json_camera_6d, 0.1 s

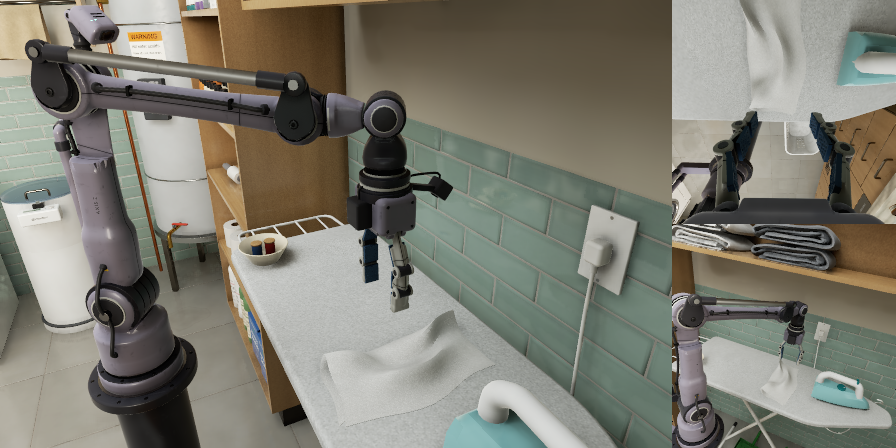R 67 86 646, 4 91 42, 41 37 -84, 70. Camera 1426, -4 -91 -42
{"arm": {"position": [0.067, 0.086, 0.646], "rotation": [0.913, -0.204, 0.352, 0.405, 0.370, -0.836], "gripper": 0.070}}

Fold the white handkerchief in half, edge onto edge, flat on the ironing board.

{"done": true}
